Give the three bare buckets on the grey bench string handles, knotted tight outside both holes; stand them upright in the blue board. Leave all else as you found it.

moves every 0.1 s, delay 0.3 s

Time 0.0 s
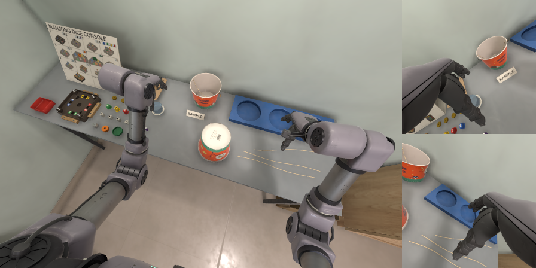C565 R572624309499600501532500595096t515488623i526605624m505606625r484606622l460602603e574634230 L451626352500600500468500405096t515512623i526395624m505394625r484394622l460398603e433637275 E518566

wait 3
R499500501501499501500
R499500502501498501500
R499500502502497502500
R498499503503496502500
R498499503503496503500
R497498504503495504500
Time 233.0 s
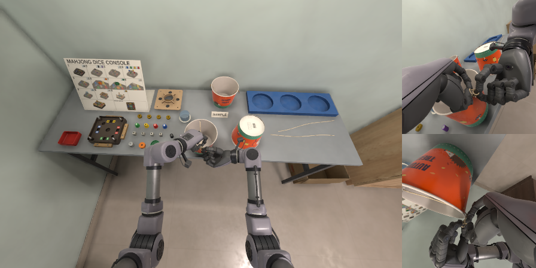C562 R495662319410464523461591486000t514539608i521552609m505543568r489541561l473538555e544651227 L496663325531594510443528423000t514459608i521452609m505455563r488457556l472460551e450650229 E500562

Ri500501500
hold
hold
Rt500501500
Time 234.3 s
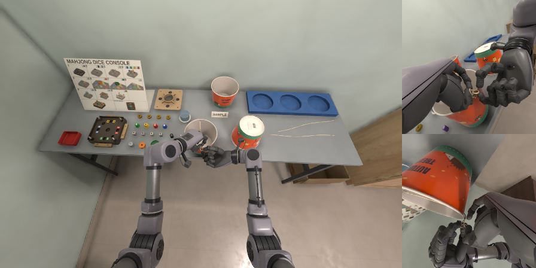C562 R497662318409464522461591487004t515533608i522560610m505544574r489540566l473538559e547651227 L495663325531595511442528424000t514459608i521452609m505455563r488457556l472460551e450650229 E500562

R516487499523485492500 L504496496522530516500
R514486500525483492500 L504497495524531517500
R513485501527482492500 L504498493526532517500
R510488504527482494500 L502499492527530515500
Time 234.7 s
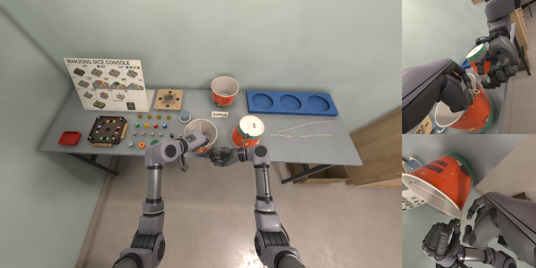C562 R504660316405469500469595504004t515533608i522560610m505544574r489540566l473538559e553650232 L496662324521594525418531452000t514459608i521452609m505455563r488457556l472460551e452650229 E500562

R505490507529481497500 L501501491529529513500
R500492511531480498500 L500504490531528511500
R497492513533480499500 L500506490532527509500
R495492515534479500500 L499507489533527509500
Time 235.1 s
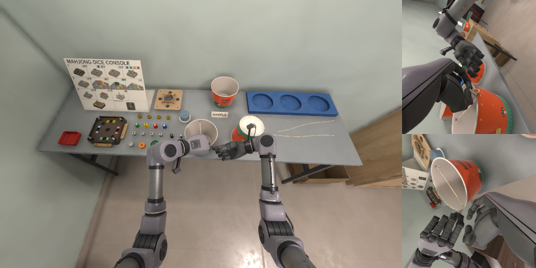C562 R510655316407487465474590534004t515533608i522560610m505544574r489540566l473538559e555646242 L498661322517583553402517505000t514459608i521452609m505455563r488457556l472460551e453650227 E500562

R495493514533478500500 L498506490533527508500
R495494514533478500500 L498507491534527508500
R494495513533478500500 L498508492535526508500
R491498513531477499500 L499509492536525508500
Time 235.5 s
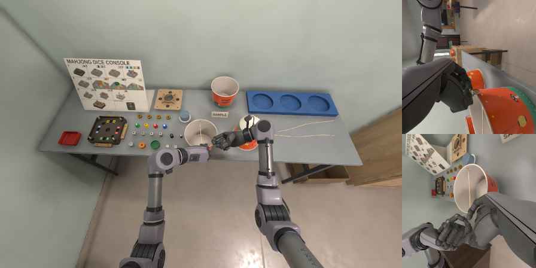C562 R509653320422511438460567563004t515533608i522560610m505544574r489540566l473538559e551639254 L498662318534555576411492545000t514459608i521452609m505455563r488457556l472460551e450652219 E500562

R488503513528477497500 L499511494536524508500
R485507514527476496500 L498513496537523507500
R483509513525476495500 L499514496537522507500
R483510512525476495500 L499515495537522507500
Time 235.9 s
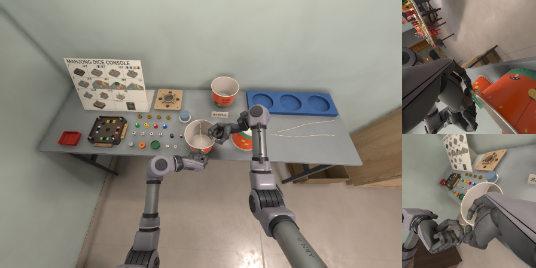C562 R507652325442540429441539570004t515533608i522560610m505544574r489540566l473538559e546634262 L499664315557524579432460561000t514458608i521452609m505455563r488457556l472460551e447653216 E500562

R484511511524477495500 L499513497535521507500
R487509509520481495500 L500510498530517505500
R491506507514487497500 L500507499521512504500
R496504503508493498500 L500504499511507502500
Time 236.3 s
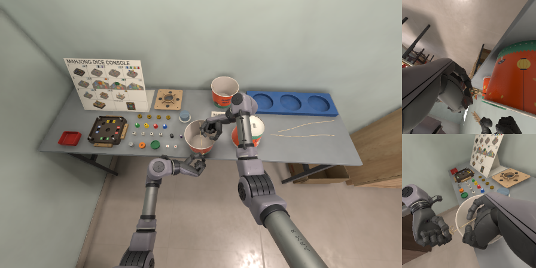C562 R502657331470568434420520556004t515533608i522560610m505544574r489540566l473538559e536624270 L499668312580492560457423548000t514458608i521452609m505455563r488457556l472460551e443653216 E500562

R499502501503497499500 L500502499505503501500
R499500500
hold
hold
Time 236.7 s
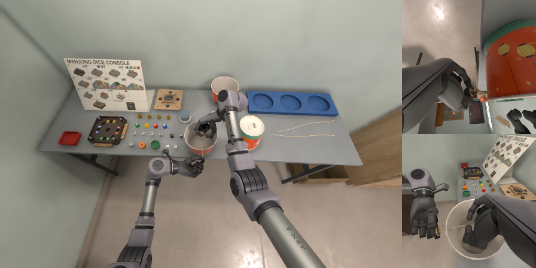C562 R499661334486583445410513542004t515533608i522560610m505544574r489540566l473538559e530619273 L499671311590481539468409528000t514458608i521452609m505455563r488457556l472460551e441653219 E500562

R500502499502499501500t500499500
R499505497506498503500
R496509493510496506500
R494512490513495508500
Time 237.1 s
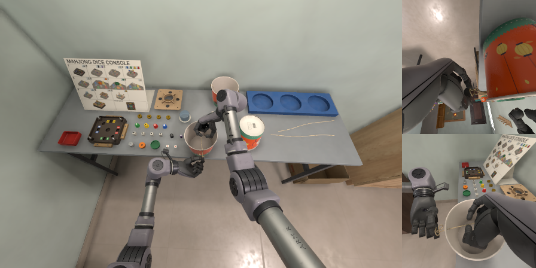C562 R498661334487583446410513542004t515533608i522560610m505544574r489540566l473538559e530619273 L499671311590480538469409526000t514458608i521452609m505455563r488457556l472460551e441653219 E500562

R494514490513495507500
R496514492510496506500
R496513494506498504500
R497512495
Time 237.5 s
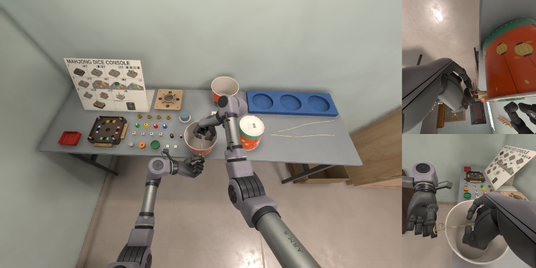C562 R497664332483588456407501538005t515532609i522560610m505544574r489540566l473538559e529626267 L499671311590480538469409527000t514458608i521452609m505455563r488457556l472460551e441653219 E500562

R498508497
R499504499
R500502500
hold
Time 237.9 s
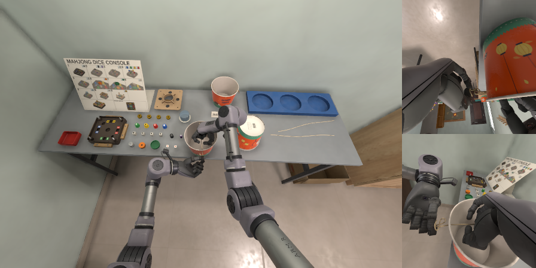C562 R495670330480591465406492534005t515532609i522560610m505544574r489540566l473538559e528631261 L499671311590480538469409527000t514458608i521452609m505455563r488457556l472460551e441653219 E500562

hold
hold
Rt500502500i500498500
Rt500505500i499495500
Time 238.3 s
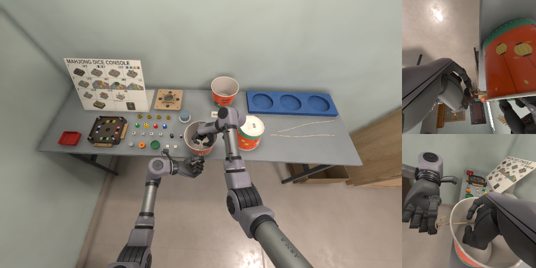C562 R495671329479591465406492534005t515532609i522560610m505544574r489540566l473538559e528631261 L499671311590480538469409527000t514458608i521452609m505455563r488457556l472460551e441653218 E500562

hold
Rt500504500i499495500
Rt500503500i499495500
Rt500503500i499495500
Rt500504500i499495499
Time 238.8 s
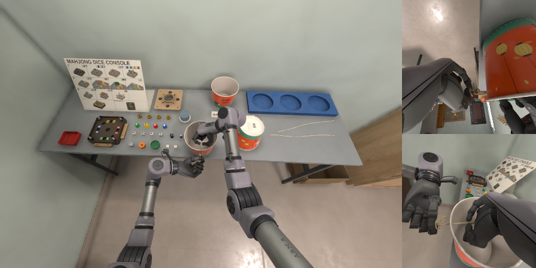C562 R495671329479591465406492534000t515537609i522555610m505544574r489540566l473538559e528631261 L499671311590480538469409527000t514458608i521452609m505455563r488457556l472460551e441653219 E500562

Rt500504500i499495499
Rt500505499i499495498
Rt500505499
Rt501506499
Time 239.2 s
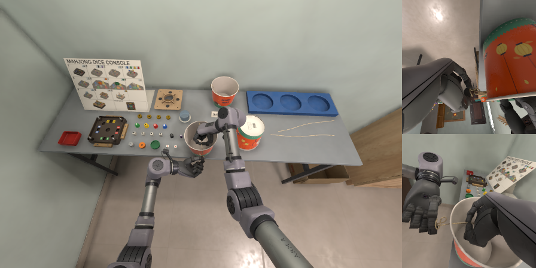C562 R495671329480591465406492534000t515539609i521551610m505544574r489540566l473538559e528631261 L499671311590480538469409527000t514458608i521452609m505455563r488457556l472460551e441653219 E500562

Rt501502498i500498498
Rt501505497i499495496m500500498r500500499l500500499
Rt501507496i499492495m500500497r500500497l500500497
Rt501508496i499492495m500500497
Rm500500497r500500497
Rm500500497r500500497l500500498
Rm500500497l500500498
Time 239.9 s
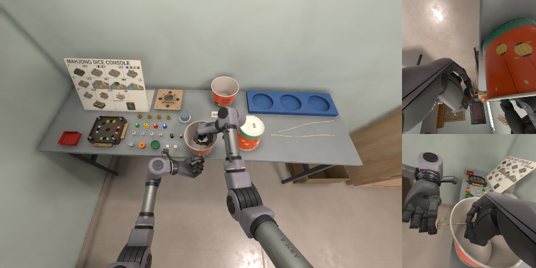C562 R495671329480591465406492534000t514542608i521549609m505544571r489540563l473538557e528631261 L499671311590480538469409527000t514458608i521452609m505455563r488457556l472460551e441653219 E500562

Rm500500497r500500497l500500498
Rm500500497r500501497l500501498
Rm500500497l500501498
Rm500500497r500501498l500501498
Rm500500497r500501498l500501498
R500500501m500501498
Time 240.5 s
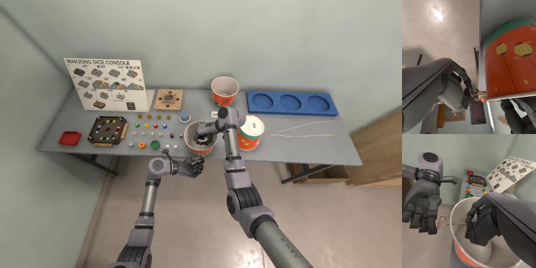C562 R495671329480591465406492534000t514542608i521548609m505544566r488541558l473538553e528631261 L499671311590480538469409527000t514458608i521452609m505455563r488457556l472460551e441653219 E500562

R500500502m500501498r500501499l500501499
R500499503r500501499l500501499
R500499503r500501499 Lt503494497
R500500503
R500500503
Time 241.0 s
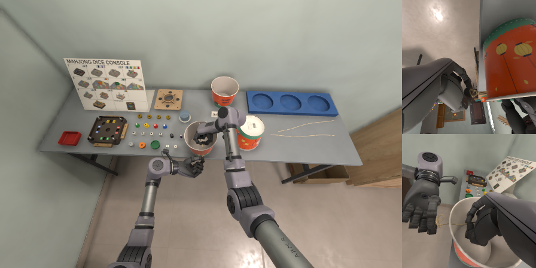C562 R495671330480591465406492534000t514542608i521548609m505545563r488542556l472540551e528630262 L499671311590480538469409527000t514458608i521452609m505455563r488457556l472460551e441653219 E500562

R500500503
R500500503
hold
hold
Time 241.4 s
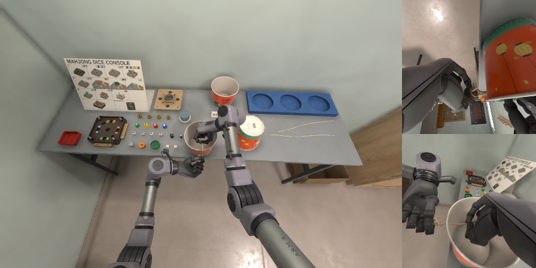C562 R495671331480591465406492534000t514542608i521548609m505545562r488543556l472540551e529630263 L499671311590480538469409527000t514458608i521452609m505455563r488457556l472460551e441653219 E500562

hold
Lt503492496i500507495
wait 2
R501498501500501500500 L500500501502501500500
R503495503501502501500 L500500501504502501500
R507491506502504502500 L499500502507503502500
R510488508503505503500 L498500503509504502500
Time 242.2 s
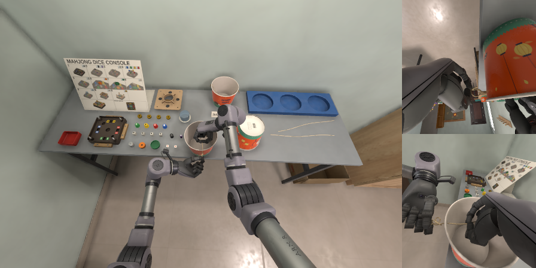C562 R495671332479591465406492534000t514542608i521548609m505545562r488543556l472540551e529629263 L499671311590480538469409526000t514458608i521452609m505455563r488457556l472460551e441653219 E500562

R512486509504506504500 L497500504508503501500
R511486510504506504500 L497499504505502500500
R511487511504507504500 L497500504
R511488512503507504500 L497500504
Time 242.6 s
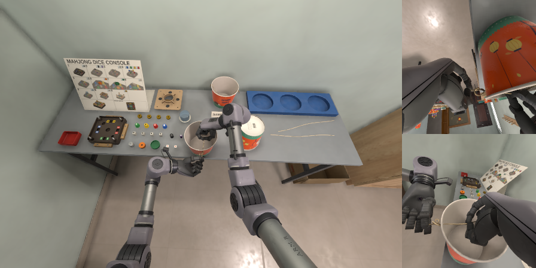C562 R498666335473592471410487541000t514542608i521548609m505545562r488543556l472540551e532631262 L498671312593478531472405517000t514458608i521452609m505455563r488457556l472460551e440653220 E500562

R509490514503507504500 L497500504
R508491515504506504500 L497500504
R505493513503505503500 L498499504
R504494511502503502500
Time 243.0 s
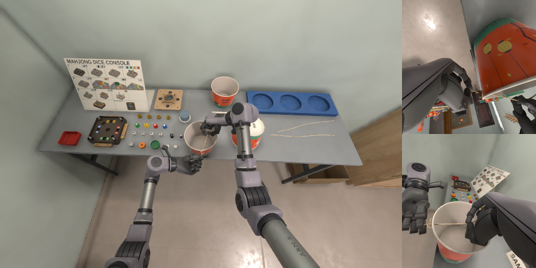C562 R502661341466591479415480549000t514542608i521548609m505545562r488543556l472540551e537632262 L497671313593477529472405515000t514458608i521452609m505455563r488457556l472460551e439652222 E500562

R503496507501502501500
R502498504
hold
hold
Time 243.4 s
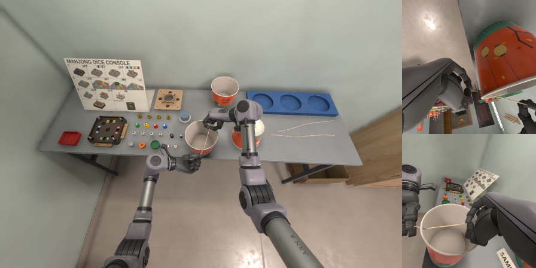C562 R504658345462591483418475552000t514542608i521548609m505545562r488543556l472540551e539631263 L497671314593477529472405515000t514458608i521452609m505455563r488457556l472460551e439652223 E500562

hold
R500500501 L499501499
hold
R500499501 L499502497
R501499502 L499502496
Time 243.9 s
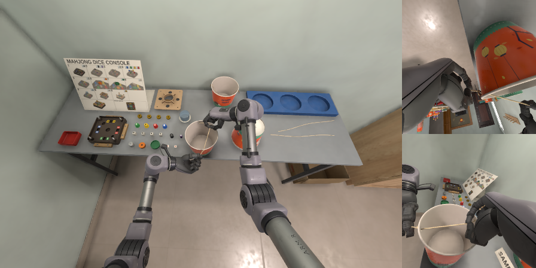C562 R504658346462591484419475552000t514542608i521548609m505545562r488543556l472540551e539631264 L497671314593477530472405515000t514458608i521452609m505455563r488457556l472460551e439652223 E500562

R501499502 L498502495
R501499502 L498502496
L499502497
L499501498
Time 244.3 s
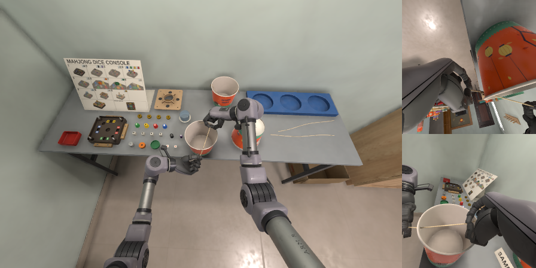C562 R505658347462591484419475552000t514542608i521548609m505545562r488543556l472540551e540630265 L496672313593477530472405515000t514458608i521452609m505455563r488457556l472460551e438652222 E500562

hold
hold
hold
L500501499
L500501498
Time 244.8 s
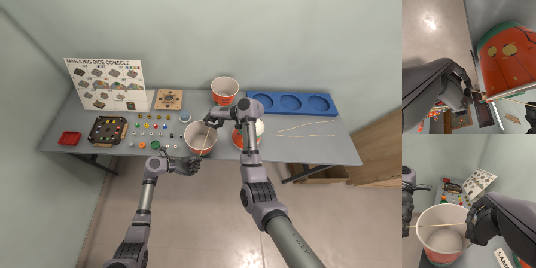C562 R505658347462591484419475552000t514542608i521548609m505545562r488543556l472540551e540630265 L496672312593477530472405515000t514458608i521452609m505455563r488457556l472460551e438653221 E500562

L499502497
L499502496
L499501497
R500499501 L499501498
hold
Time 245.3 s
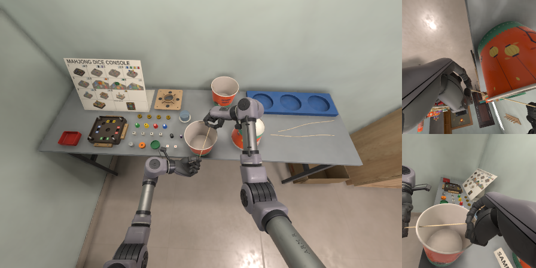C562 R505658347462591484419475552000t514542608i521548609m505545562r488543556l472540551e540630265 L496673311593477530472405515000t514458608i521452609m505455563r488457556l472460551e438653220 E500562

L499501499
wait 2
L499500499
L499500498
L499501497
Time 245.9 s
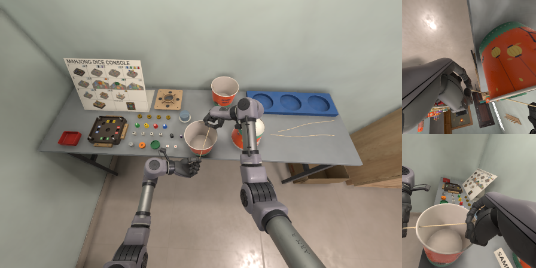C562 R505658347462591484419475552000t514542608i521548609m505545562r488543556l472540551e540630265 L495673311593477529472405515000t514458608i521452609m505455563r488457556l472460551e437653219 E500562

L499502497
hold
L499501498
hold
hold
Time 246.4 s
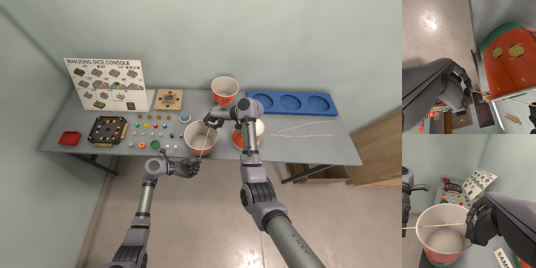C562 R505657347462591484419475552000t514542608i521548609m505545562r488543556l472540551e540630265 L495673310593477529472405515000t513458608i521452609m505455563r488457556l472460551e437653219 E500562

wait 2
Lt503497498i500503497m500500503r500501502l500501502
Lt503504500i501494499m500501506r500501505l501502505
Lt502510502i501488501m500503509r500502509l500501506
Lt502511502i501487501m500501508r500502508l500500506
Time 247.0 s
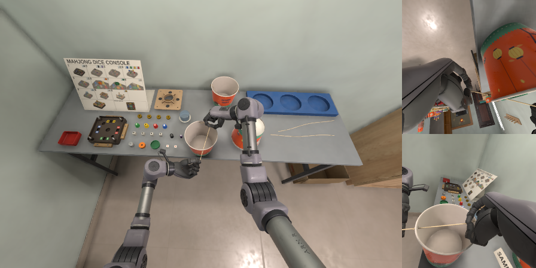C562 R505657347462591484419475552000t514542608i521548609m505545562r488543556l472540551e540630265 L495673309593477530472405515000t513458608i521452609m505455563r488457556l472460551e437653218 E500562

Lt501508501m500500506r500501505l500501505
Lt500503499i500497500r500500502
Lr500500501
Li500501500
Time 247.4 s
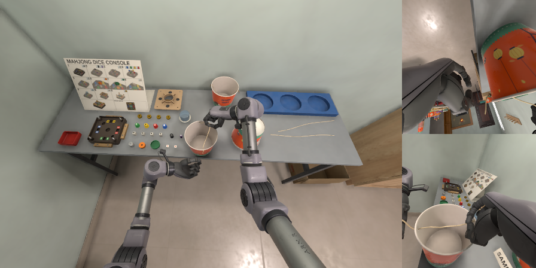C562 R505657347462591484419475552000t513542608i521548609m505545562r488543556l472540551e540630265 L495674309593477530472405516003t515467609i522440609m505457572r489460565l473461557e437653218 E500562

Lt500499500
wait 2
L500500501500501501500
L501499502500504503500
L502497504500509504500
L503496506500516507500
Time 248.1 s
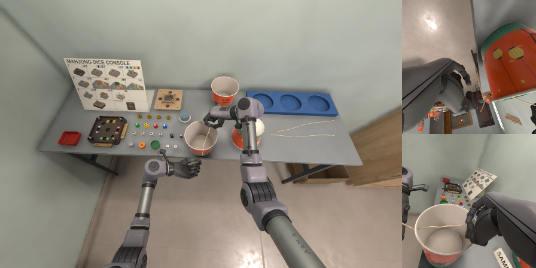C562 R505657347462591484419475552000t513542608i521548609m505545562r488543556l472540551e540630265 L495673309593477530472405515004t515468608i522440609m505457574r489460566l473463560e437653218 E500562

L504495508500521509500
L504494508499519509500
L503496506499514507500
L502498502500508504500
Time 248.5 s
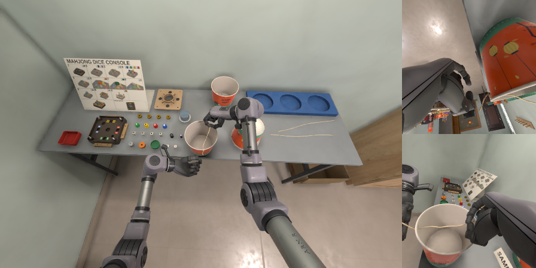C562 R505657347462591484419475552000t513542608i521548609m505545562r488543556l472540551e540630265 L496673310598485513483403519004t515467608i522440609m505457574r489460566l473463560e437651230 E500562

hold
hold
hold
L498500500
